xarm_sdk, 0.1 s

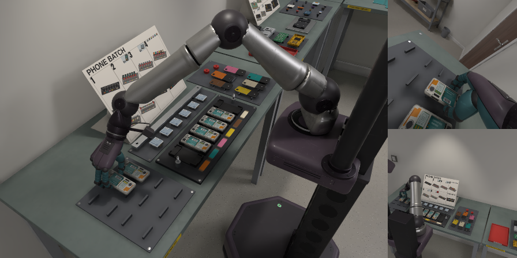R 506 463 27, 0 0 -100, 0 100 0, 39, tips 15 19 124, 24 74 125, 6 74 125, -10 41 57, -22 41 52. Camera 5 819 737, 39 -64 -67, -85 -52 0
arm.set_servo_cartesian([506.4, 463.5, 27.4, -179.9, 0.3, 179.9])
arm.set_gripper_position(349)
arm.move_thumb(15.1, 19.2, 124.3)
arm.move_index(23.8, 73.6, 125.1)
arm.move_middle(6.5, 73.7, 124.9)
arm.move_ring(-9.8, 40.8, 57.1)
arm.move_little(-21.6, 40.6, 52.4)

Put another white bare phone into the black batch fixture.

arm.set_servo_cartesian([506.6, 460.9, 59.7, -179.9, 0.3, 179.9])
arm.set_gripper_position(222)
arm.move_thumb(17.1, 44.1, 118.1)
arm.move_index(22.5, 60.3, 122.2)
arm.move_middle(6.0, 61.2, 121.0)
arm.move_ring(-9.8, 41.3, 56.5)
arm.move_little(-21.6, 41.5, 50.6)
